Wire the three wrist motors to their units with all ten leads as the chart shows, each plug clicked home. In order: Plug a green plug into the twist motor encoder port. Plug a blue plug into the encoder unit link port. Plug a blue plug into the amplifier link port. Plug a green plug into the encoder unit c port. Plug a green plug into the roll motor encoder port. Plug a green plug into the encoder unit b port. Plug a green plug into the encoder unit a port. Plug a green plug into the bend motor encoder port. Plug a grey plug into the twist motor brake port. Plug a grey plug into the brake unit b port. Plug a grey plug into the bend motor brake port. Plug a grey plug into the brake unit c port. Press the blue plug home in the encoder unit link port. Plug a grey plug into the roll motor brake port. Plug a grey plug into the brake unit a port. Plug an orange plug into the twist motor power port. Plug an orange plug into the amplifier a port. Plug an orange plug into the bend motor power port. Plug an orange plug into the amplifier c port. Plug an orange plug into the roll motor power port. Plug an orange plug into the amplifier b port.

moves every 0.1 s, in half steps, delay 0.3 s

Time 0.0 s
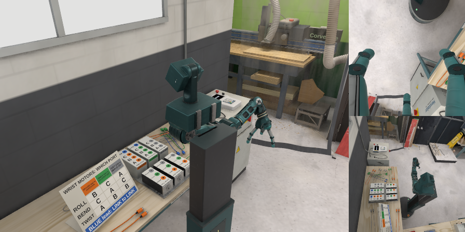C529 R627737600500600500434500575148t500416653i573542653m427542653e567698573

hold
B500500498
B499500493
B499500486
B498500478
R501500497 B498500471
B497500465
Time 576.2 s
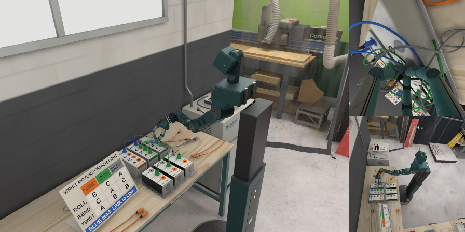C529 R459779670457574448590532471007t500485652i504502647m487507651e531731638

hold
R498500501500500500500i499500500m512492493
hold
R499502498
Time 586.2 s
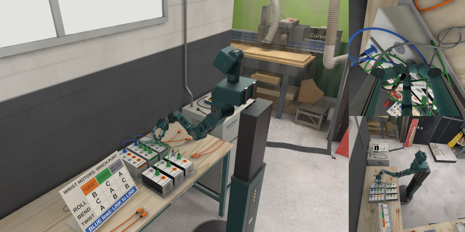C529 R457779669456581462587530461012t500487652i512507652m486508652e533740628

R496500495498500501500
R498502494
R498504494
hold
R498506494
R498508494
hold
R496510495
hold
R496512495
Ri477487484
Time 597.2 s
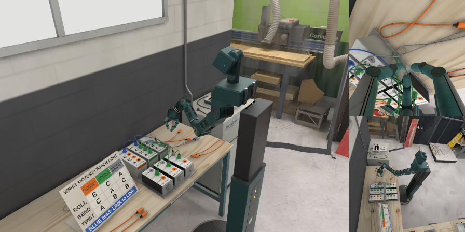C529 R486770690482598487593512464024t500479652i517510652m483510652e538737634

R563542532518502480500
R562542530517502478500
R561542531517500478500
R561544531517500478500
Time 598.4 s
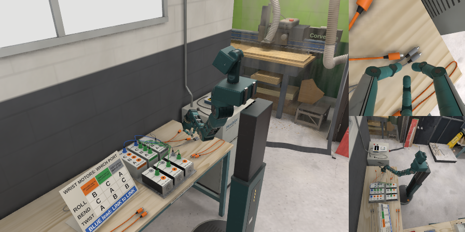C529 R527796712529593524590482461026t500479652i518511653m482511652e546744628

R516508506
hold
hold
hold
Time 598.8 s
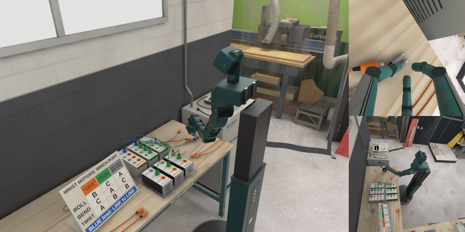C529 R538802716540585533588474460026t500479652i518511653m482511652e548746626

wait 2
R497504499
R497510499
R498512496499498498500
R498510496
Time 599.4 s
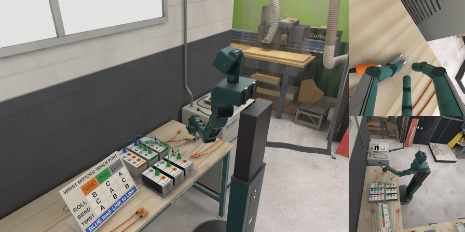C529 R539802716540585534588474460026t500479652i518511653m482511652e549746626

R498510496500498500500
R499510498500498500500
R501508497
R500506500
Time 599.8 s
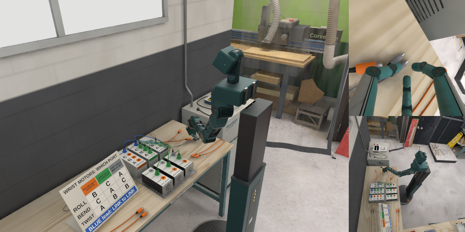C529 R538805716541585534588473461026t500479652i518511653m482511652e548746626

R500506500
R500504500
R501504497502500499500
R502504495
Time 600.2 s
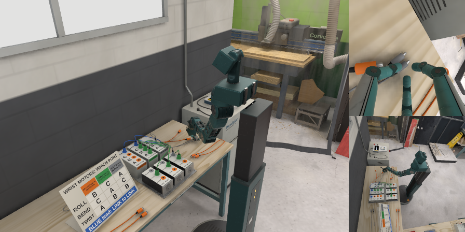C529 R538806715540585534588473462026t500479652i518511653m482511652e548746626

R502504495
R504504494501500497500
R504504494
R504504494
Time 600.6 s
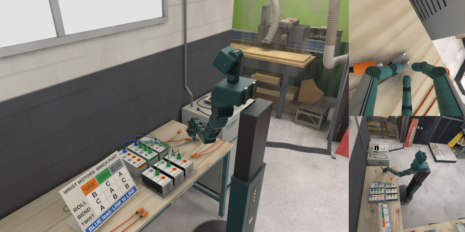C529 R538807715541584535588473462026t500479652i518511653m482511652e549746625

R506504493503500497500
R500500500500500500500
hold
hold
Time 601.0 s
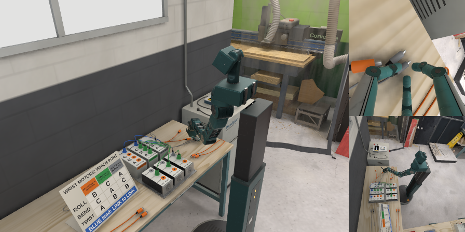C529 R539808714542584536588473461026t500479652i518511653m482511652e549747624

hold
hold
hold
hold
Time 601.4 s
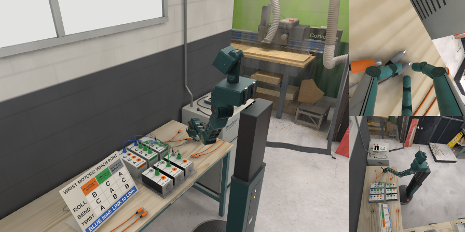C529 R539808714542584536588473461026t500479652i518511653m482511652e549747623

R501500497502500499500
R504500494503500497500
R504500490503500497500
R506500489503500497500
R506500489504500494500
R507502491504500494500
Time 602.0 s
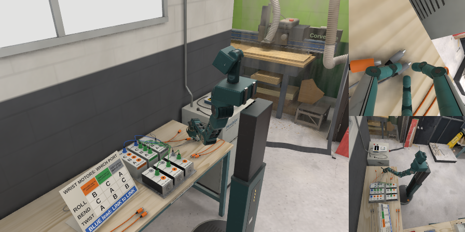C529 R539808714542583536588472461026t500478652i518511653m482511652e549748622

R505502491505500496500
R506500493503500497500
R507500491504500494500
R507500491504500494500
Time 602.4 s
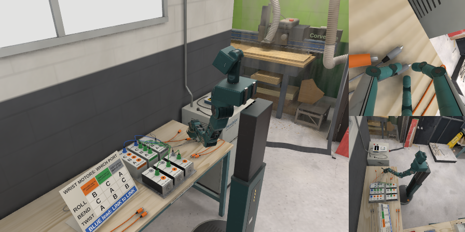C529 R541808711545580539587470460026t500478652i518511653m482511652e549749619

R506502489504500494500
R505502491504500494500
R504502490504500494500
R505500491506500493500
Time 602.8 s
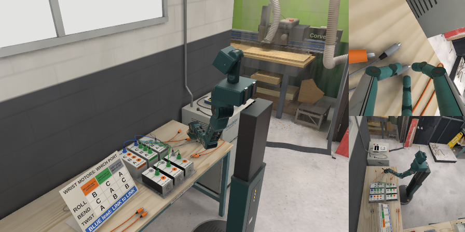C529 R542808710548578541586469460026t500478652i518511653m482511652e550751616

R505500491506500493500
R505500491505500496500
R507500491505500496500
R507500491504500494500
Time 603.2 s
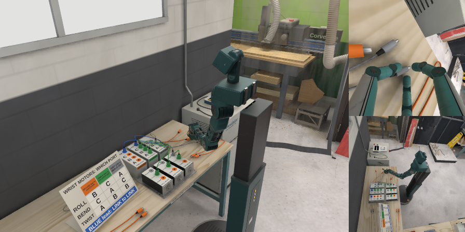C529 R544808708551574544584466458026t500478652i518511653m482511652e550752613

R505500491506500493500
R503500492506500493500
R503500492504500494500
R505500491504500494500
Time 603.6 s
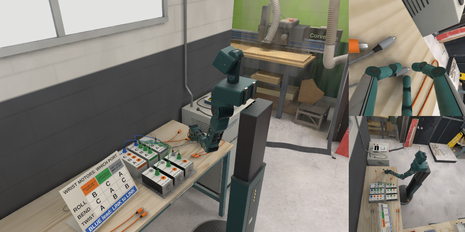C529 R545808706554571546583465457026t500478652i518511653m482511652e551753610

hold
R498502501
R496500506
hold
